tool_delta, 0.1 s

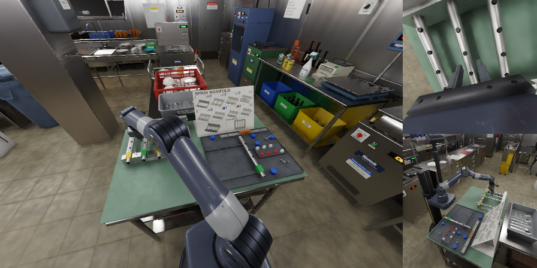R -338 581 563, -6 97 25, 98 0 22, 34. Base. Camera 656, 0 69 72, 100 0 0

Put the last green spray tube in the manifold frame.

R499523476500500500500
